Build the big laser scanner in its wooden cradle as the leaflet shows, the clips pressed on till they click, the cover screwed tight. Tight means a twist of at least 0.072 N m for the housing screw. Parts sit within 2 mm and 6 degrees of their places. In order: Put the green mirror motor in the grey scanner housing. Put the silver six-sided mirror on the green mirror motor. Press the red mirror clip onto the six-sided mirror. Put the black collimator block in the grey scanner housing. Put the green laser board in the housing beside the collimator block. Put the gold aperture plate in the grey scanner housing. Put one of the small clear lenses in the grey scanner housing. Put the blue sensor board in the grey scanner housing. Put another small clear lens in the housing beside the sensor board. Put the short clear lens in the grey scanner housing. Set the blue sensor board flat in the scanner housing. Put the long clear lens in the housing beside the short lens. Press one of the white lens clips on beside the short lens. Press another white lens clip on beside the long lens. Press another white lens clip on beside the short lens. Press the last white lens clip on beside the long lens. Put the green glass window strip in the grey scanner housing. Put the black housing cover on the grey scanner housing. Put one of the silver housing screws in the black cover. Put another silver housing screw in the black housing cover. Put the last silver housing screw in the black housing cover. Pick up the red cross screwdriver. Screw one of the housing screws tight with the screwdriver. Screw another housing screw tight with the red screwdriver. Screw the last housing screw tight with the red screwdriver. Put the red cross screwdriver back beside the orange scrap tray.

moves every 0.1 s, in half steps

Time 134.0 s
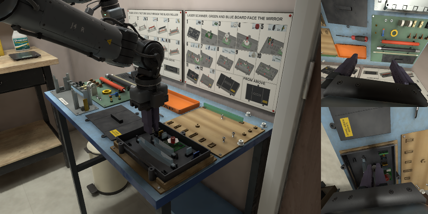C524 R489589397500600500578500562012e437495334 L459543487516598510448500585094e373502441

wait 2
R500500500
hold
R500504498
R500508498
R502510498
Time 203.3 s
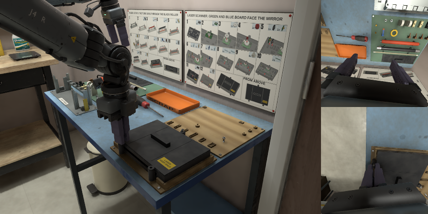C524 R470589384500600500560500580008e434485317 L459543487516598510448500585094e373501441

R500510500
R500506500
hold
R500502500
hold
hold
R500500500
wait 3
R500500500500500500505
hold
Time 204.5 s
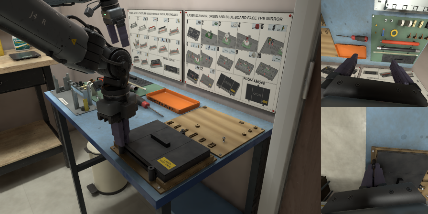C524 R470590384500600500560500580008e434485318 L459543487516598510448500585094e373501441

hold
hold
R500498500
R500494500
R500490500
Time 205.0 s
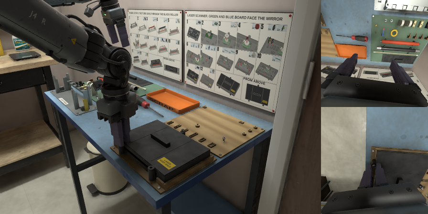C524 R470590384500600500560500580013e434485318 L459543487516598510448500585094e373501441

R500482500
R506474501
R521464503
R545464505
R574480509
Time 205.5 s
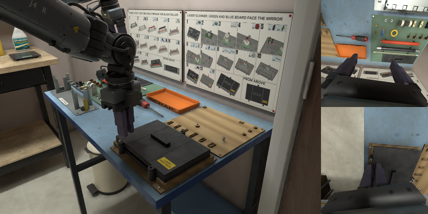C524 R475582384500600500560500580013e434484316 L459543487516598510448500585094e373501441

R595496511
R601502514
R601502512
R601500512
R601500512
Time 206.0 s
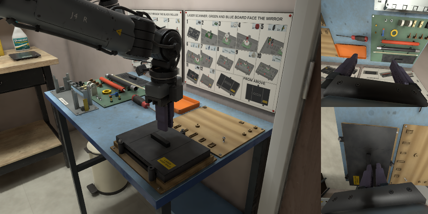C524 R502582388500600500560500580013e436494335 L459543487516598510448500585094e372501441

R601500512
R601500512
R601502512
R599506513
R593518510
